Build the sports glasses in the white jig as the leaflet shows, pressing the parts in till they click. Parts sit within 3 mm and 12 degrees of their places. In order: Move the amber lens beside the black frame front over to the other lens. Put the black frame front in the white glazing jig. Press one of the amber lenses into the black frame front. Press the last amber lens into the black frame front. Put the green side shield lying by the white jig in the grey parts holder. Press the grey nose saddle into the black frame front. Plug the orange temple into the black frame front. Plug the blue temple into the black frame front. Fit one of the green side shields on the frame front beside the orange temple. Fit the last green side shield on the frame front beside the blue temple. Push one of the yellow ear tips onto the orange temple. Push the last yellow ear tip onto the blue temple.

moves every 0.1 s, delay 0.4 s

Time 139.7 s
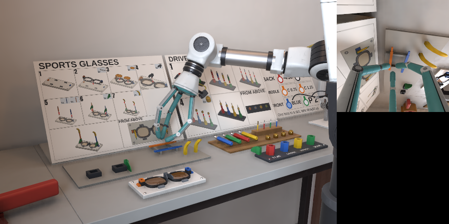C514 R495581499459587474516479404016t500486700i513507700m487507700e613524499

hold
R498503497
R497508495500500501500
R495511494
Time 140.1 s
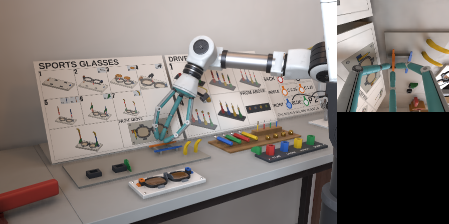C514 R495582500457587474508475404016t500486700i513507700m487507700e612525499

R494512494
hold
R497505497
hold
Rt500503500i497499500m501500500
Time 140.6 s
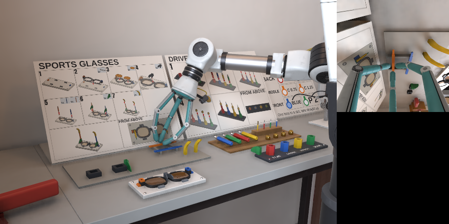C514 R494584499457586474508475404016t500486700i513507700m487507700e612526498

Rt500505500i495497500m501500500
Rt500505500
Rt500505500i496497500
Rt500501500i499499500
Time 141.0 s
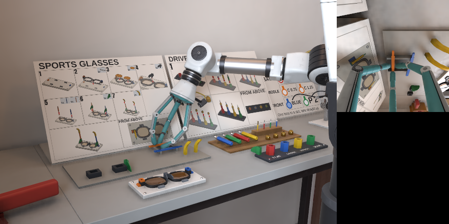C514 R493586499457586474508475404017t500486700i513507700m487507700e611527497

Rt500504498i494496497m506497498
R500498498t500507497i490494496m510495497
R500492499
R500484499t500506498i492494497
R500478499t500507498i491493496
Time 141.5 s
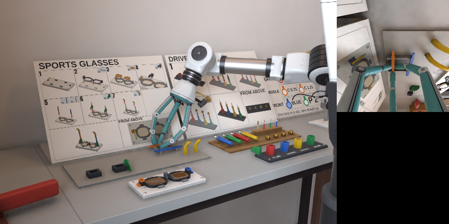C514 R493586499456586474508475404011t500490700i509505700m487507700e611527497

R499475499t500506498i493492496m500499500
R500481498m498500500
Ri493491496
Ri494491496
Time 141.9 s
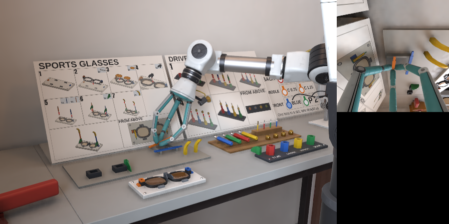C514 R493584499457586474508475404004t500492699i507506700m494504698e611526498

hold
Rt500505498i496491497m499502501
Rt500504499i497493498m497502502
R499499498501498500500i496493498
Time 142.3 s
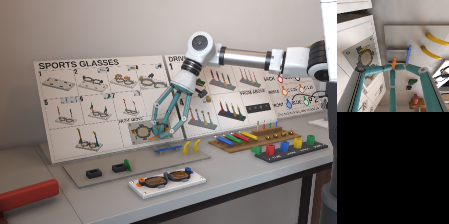C514 R493578498457586474508475404004t500492699i507506699m492504698e611524499

R499498491505489504500i495495498m502499499
R498497483510479508500
R498497475514471511500
R497497472516466513500
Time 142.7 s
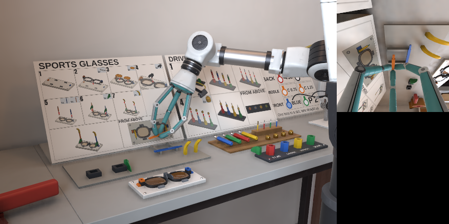C514 R493578498457586474508475404007t500491699i508505699m491506699e611524499

R497497470517464514500
R496497470518463515500
R497497469519463516500
R497497469519464516500
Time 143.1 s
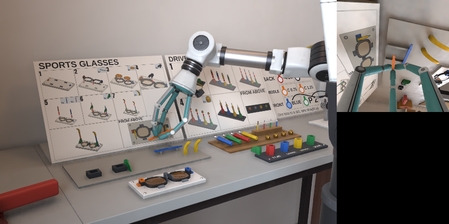C514 R492578494455585473530486406005t500491699i508505699m492505698e612524499

R497497469519464516500t500505498i495493497
R497498470519464516500t500504498i496494498
R497497469519464516500
R497497469520465516500
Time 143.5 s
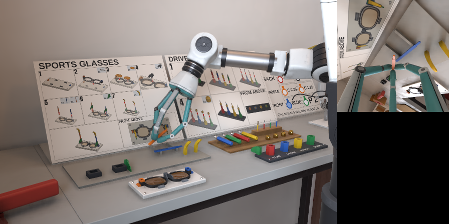C514 R491577484453583471565511425005t500491699i508505699m492505698e614525499

R497497469520465516500t500505499i495494498
R497497470521465517500t500504499
R497498470521466517500
R497497470521466517500
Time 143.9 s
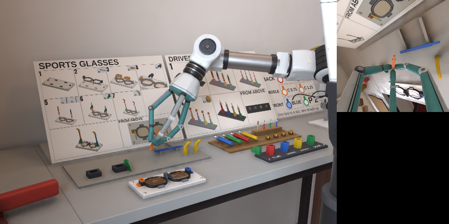C514 R490576475450581469584537460005t500491699i508505699m492505698e615526498

R497498469521466517500
R496497469522466518500
R496497469522466518500t500505498
R496497469522467518500
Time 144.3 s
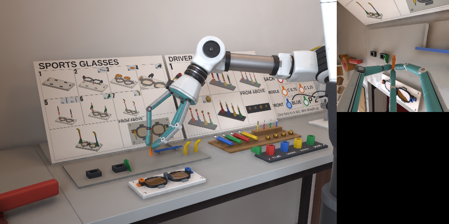C514 R489575466447578468582557502005t500491699i508505700m492505698e616526498

R497497470523467518500i494493497m502498499
R497498469523468518500t500504499i495493497m501499500
R497498470523468518500t500503499i496493497m499500500
R497497469523468518500
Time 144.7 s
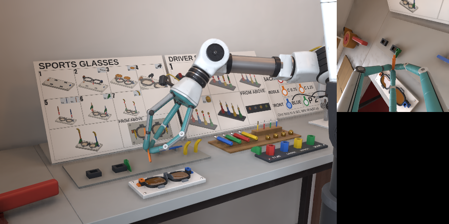C514 R488575456444576466562565544005t500492699i508505700m493505698e616526498

R497497470524468518500t500505498i494493497m501499499
R497498470524469518500t500505499i495495498m501500500
R497502473521472517500
R497505477518477514500
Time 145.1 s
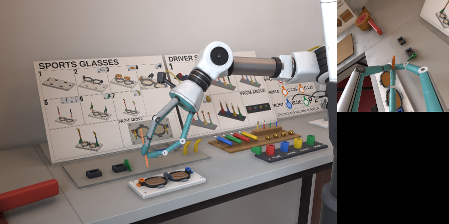C514 R487574447442573464528559576005t500491699i508505699m493504698e614526498

R498505484512485509500
hold
hold
R500500497501499501500
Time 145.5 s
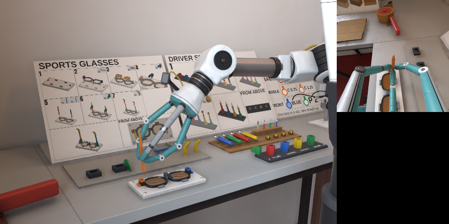C514 R486574438440570463490540591005t500491699i508505699m493504698e612525498

hold
hold
R501501499497502500500
R501502499495504500500t500505498i495493498m501499500
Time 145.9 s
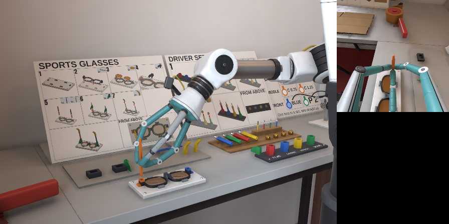C514 R486575436439570462479531593005t500492699i508505699m493504698e611525498

R501505499495504500500
R501506498
R500508499i495493497m500500499
R500508499i494492496m502499499
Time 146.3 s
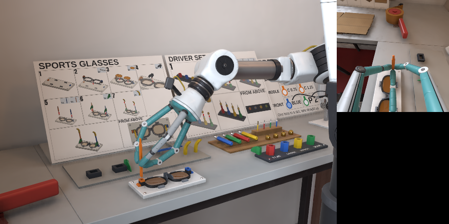C514 R486575435438569462479532592005t500492699i508505699m493504698e612526498

R500509499t500505498i493493496m503498498
R500509498t500503499i495499498m502499500
Ri495499499m501499500
hold
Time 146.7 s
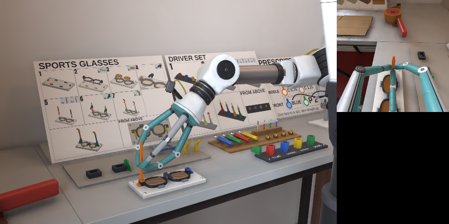C514 R486577435437568461482536592001t500494698i506502699m493504697e614527497

R500502499t500504499i494496498m502499500
Rt500505499i492494497m504498499
Rt500507498i490492496m505497498
Rt500508497i489491495m506497498
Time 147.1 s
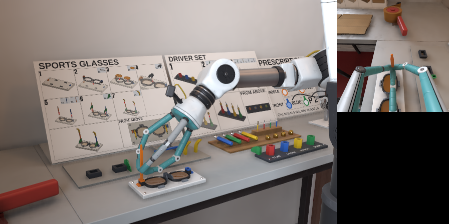C514 R486579435437567461482536592001t500493698i506503698m494504697e614528496

R500501498500500500500t500510496i487489494m507496497
R500500498m506497497
Rt500508497i490491495m504498498
R499499498t500503499i496497498m501500500
Rt500499500i501500500m498501501
Rt500499500i501500500
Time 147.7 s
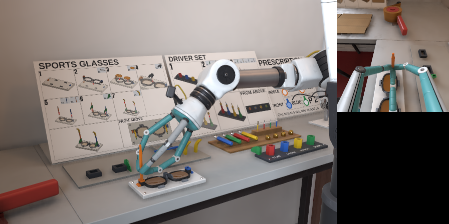C514 R486580435437567461482536592001t500492699i507505699m496503697e614529496

Rt500498500i501500500m497501501
Rt500498500i501501500m497502500
Rt500494500i505503500m494503501
Ri506502499m494504501
Ri504501500m495503502
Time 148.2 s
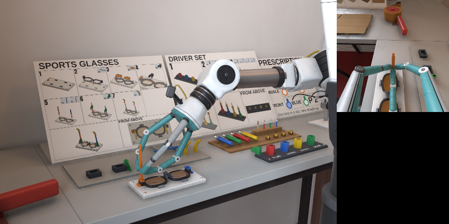C514 R486580435437567461482536592004t500490699i508506700m495503697e614529496

Rm497502501
R501498499m498501501
R505494502
R509489505
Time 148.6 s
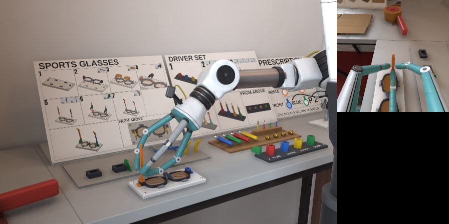C514 R486580435437567461482536592015t500485699i512508700m490506698e614529496

R513486507m499500500
R514485507
R510489504
hold
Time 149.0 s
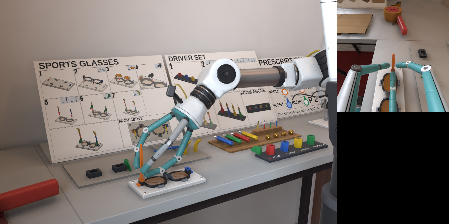C514 R486579436437567461482536592019t500484699i514508700m487508699e614528496

hold
R500498499
hold
hold
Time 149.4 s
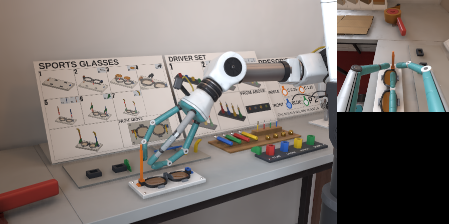C514 R490575438437567461482536592019t500484699i514508700m486508699e618526498

hold
R502500511506495501500t500502500i499499500m502499500
R504501525512490502500t500503499i495497498m504498499
R507502542519483503500t500501500i499499500m501499500
R509503553523478503500t500502499i496498498m503498499
R510503560526475503500t500499501i502501501m499501501
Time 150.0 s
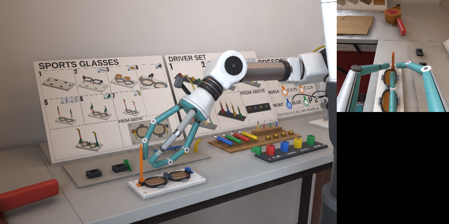C514 R491575438437567461482536592019t500484699i514508700m486508699e619526499

R511504562526473503500
R510503564526472502500
R511504563526471502500
R510503564525470501500
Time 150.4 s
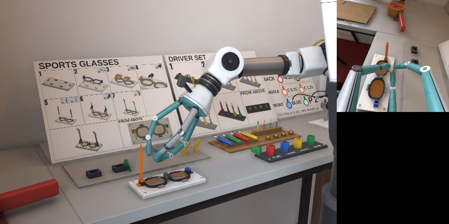C514 R493576449441572464468520593014t500486699i511506699m488506699e620520503

R510504561524470501500
R506507550519475500500
R503510536514481500500
R500508520509488500500
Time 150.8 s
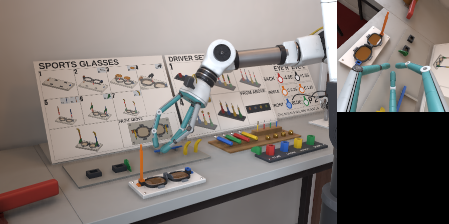C514 R496578469448580469441494581016t500485700i512507699m488507700e621512507

hold
hold
R500500500
hold
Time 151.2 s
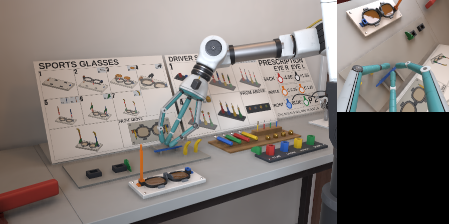C514 R499580487456586473421478558016t500485700i512507700m488507700e619507510

hold
R498503497
R496507496
R494511494
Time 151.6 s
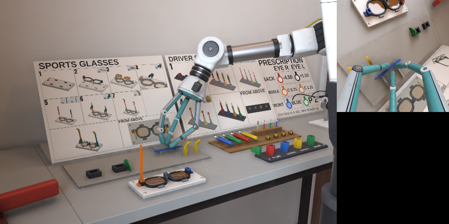C514 R499582490457587474419475552016t500485700i512507700m488507700e618507510

R493512494
hold
R497504497
hold
Rt500503500m502498500
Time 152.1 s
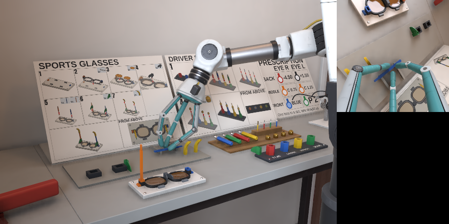C514 R498584489457587474418475552016t500485700i513507700m488507700e617508509

R500500499t500505500m504497500
Rt500505500m504497500
Rt500505500m505498500
Rt500505500m505498500
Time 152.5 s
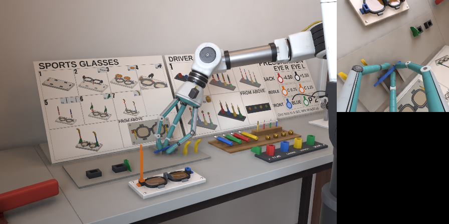C514 R497586488457587474419475552017t500485700i513507700m488507700e616509509

Rt500505500m505498500
R500498499t500502500m501499500
R500491499t500504498i493496497m505496497
R499483499t500508496i488493496m510494495
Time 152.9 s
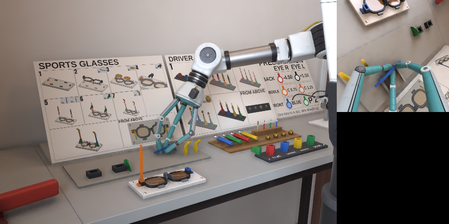C514 R497586488457587474419475552009t500491700i514508700m493504700e616509509

R499477499t500509496i487493495m512493494
R499476498t500506498i493496498m508495497
R500482498
hold
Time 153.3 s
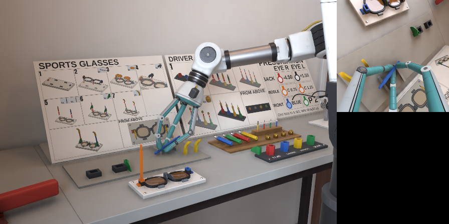C514 R497585488457587474419475552004t500494699i512507699m495503699e616509509

hold
hold
hold
hold
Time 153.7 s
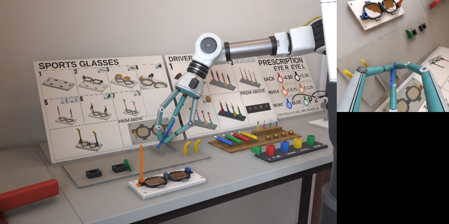C514 R497579488457587475419475552002t500495699i510506699m496503699e617506510

hold
R501498494495510496500
R503497489490521491500
R504496484486530487500
R505496482484534486500
R505496481483536485500
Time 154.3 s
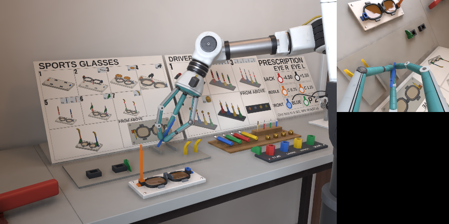C514 R497578488457587474419475553002t500495699i510506699m496503699e617506510

R505497482484537485500
R505497481484537484500
R505497482485538484500t500506498i492496497m508494496
R505496481485538484500t500505498i493497498m507495497
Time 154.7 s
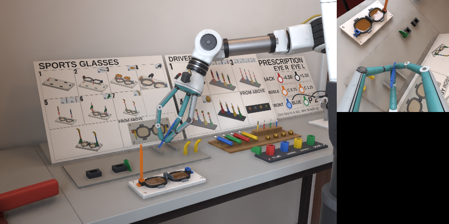C514 R498577484460588474437494577002t500495699i510506699m496503699e616505511

R505496482486538484500
R505497482486538484500t500506498i492496497m508494496
R505497482487538485500t500505498i493496497m507495497
R506497481487539485500
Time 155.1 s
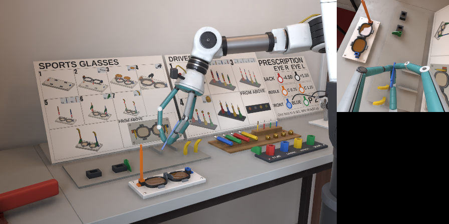C514 R501577479465590474473517595002t500495699i510505699m496503699e614505510

R506497481488539485500
R505497482488539484500t500506498i492496497m508494496
R504496481489539484500t500507497i491495496m510493495
R505496481489539484500t500505498i493497498m507495497
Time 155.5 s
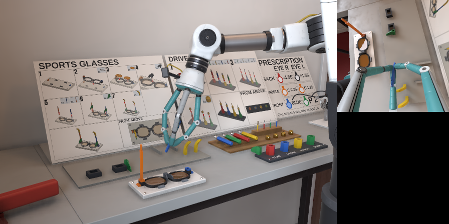C514 R503576473470592474517532593002t500495699i510505699m496503699e611505510

R505497481490539484500
R506497482490540484500t500506498i492496497m508494496
R505497482491540484500t500507497i491495496m510493495
R505497482491540484500t500508497i490494496m511493495
